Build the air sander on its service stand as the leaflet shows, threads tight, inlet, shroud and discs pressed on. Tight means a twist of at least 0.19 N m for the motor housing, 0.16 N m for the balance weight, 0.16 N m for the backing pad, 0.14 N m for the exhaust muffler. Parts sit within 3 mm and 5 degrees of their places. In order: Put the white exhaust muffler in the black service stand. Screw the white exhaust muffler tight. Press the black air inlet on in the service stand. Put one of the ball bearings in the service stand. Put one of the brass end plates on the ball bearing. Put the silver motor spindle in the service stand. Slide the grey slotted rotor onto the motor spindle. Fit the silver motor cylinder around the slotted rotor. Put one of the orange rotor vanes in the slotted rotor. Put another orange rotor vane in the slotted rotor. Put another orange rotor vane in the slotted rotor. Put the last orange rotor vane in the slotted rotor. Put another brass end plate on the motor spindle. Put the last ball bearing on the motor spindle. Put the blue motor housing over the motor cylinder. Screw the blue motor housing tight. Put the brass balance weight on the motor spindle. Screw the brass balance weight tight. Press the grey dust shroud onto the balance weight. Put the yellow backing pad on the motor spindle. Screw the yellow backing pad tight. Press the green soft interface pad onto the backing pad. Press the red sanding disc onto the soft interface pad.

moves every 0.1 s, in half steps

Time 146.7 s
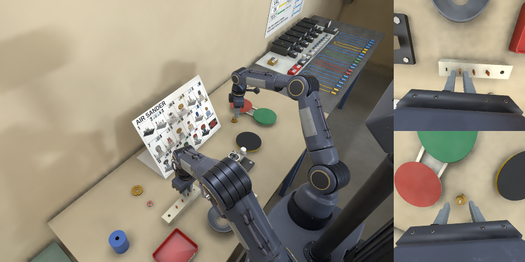C546 R548731506501600500502500400046e597647449 L488733389500600500434500425017e515627332

L500498498502500500483
hold
hold
hold
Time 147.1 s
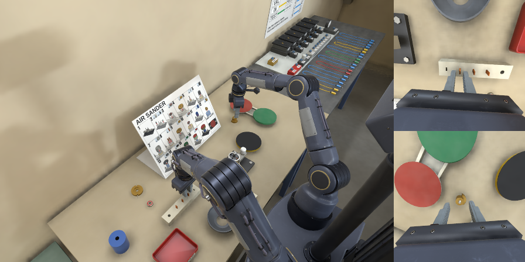C546 R548731506501600500502500400046e597647449 L488733389500600501434500425014e515627332

hold
hold
hold
hold
L502476498500500500500
